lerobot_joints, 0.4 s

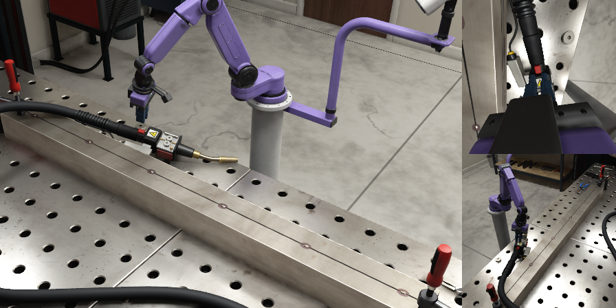R joints 11 18 20 114 -19 45 56, 403 -238 153, -9 -22 -97, -94 -31 16, 12. Camera 1599 945 1186, -67 -46 -58, -58 82 2
{"j1.pos": 11.4, "j2.pos": 17.9, "j3.pos": 20.4, "j4.pos": 114.5, "j5.pos": -19.5, "j6.pos": 45.4, "j7.pos": 55.5, "grip.pos": 13}

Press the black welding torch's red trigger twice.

{"j1.pos": 16.2, "j2.pos": 17.5, "j3.pos": 10.5, "j4.pos": 115.2, "j5.pos": -3.8, "j6.pos": 53.8, "j7.pos": 38.8, "grip.pos": 85}
